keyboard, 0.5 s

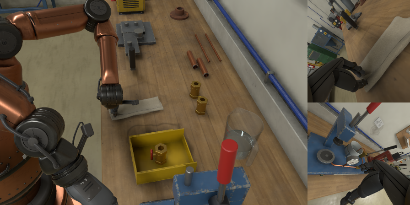R -96 550 259, 0 100 0, 80 0 -59, 81, tips 13 -10 103, 18 89 104, 3 90 105, -11 90 102. L -153 806 795, 0 100 -1, 27 -1 -96, 13, tips 12 -26 104, 20 -51 106, 5 -53 105, -8 -35 53. Camera 827, 1 69 73, 100 -1 0

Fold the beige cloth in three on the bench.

L> d4 r14 s14 z6
